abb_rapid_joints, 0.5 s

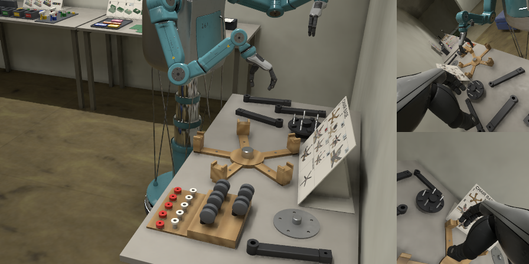R joints 25 12 -28 118 12 -95 19, 453 -106 267, 0 0 -100, 96 28 0, 58, tips 15 10 124, 24 83 125, 6 83 125. L joints 55 50 -21 83 92 -101 -53, 472 345 405, 0 0 -100, -26 96 0, 60, tips 15 -10 124, 21 -84 125, 4 -85 125. Torso joints 434. Base. Camera 1232 -1697 941, -50 73 -46, 82 57 2
T_ROB_R: MoveAbsJ [25.2,12.1,-28.2,117.6,12.2,-95.1,19.0], vmax, fine, tool0;
T_ROB_R: g_MoveTo 57.7;
T_ROB_R: Set_thumb [15.2,10.4,124.5];
T_ROB_R: Set_index [23.7,83.2,125.5];
T_ROB_R: Set_middle [6.5,82.9,125.3];
T_ROB_L: MoveAbsJ [55.1,50.3,-21.3,83.2,91.8,-101.4,-52.5], vmax, fine, tool0;
T_ROB_L: g_MoveTo 59.6;
T_ROB_L: Set_thumb [15.3,-9.7,124.1];
T_ROB_L: Set_index [21.1,-84.1,125.3];
T_ROB_L: Set_middle [4.2,-84.5,125.3];
Set_torso [433.7];
Set_base [0.0,0.0,0.0];

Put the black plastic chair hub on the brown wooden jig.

T_ROB_R: MoveAbsJ [25.7,12.1,-28.1,120.0,11.8,-96.6,19.3], vmax, fine, tool0;
T_ROB_R: g_MoveTo 58.0;
T_ROB_R: Set_thumb [15.3,9.9,124.5];
T_ROB_R: Set_index [23.7,82.9,125.5];
T_ROB_R: Set_middle [6.5,83.1,125.3];
T_ROB_L: MoveAbsJ [55.0,51.1,-19.4,85.7,92.5,-102.0,-51.1], vmax, fine, tool0;
T_ROB_L: g_MoveTo 59.8;
T_ROB_L: Set_thumb [15.0,-9.3,124.1];
T_ROB_L: Set_index [21.1,-83.7,125.3];
T_ROB_L: Set_middle [4.2,-84.7,125.3];
Set_torso [382.9];
Set_base [-0.1,-0.1,0.0];
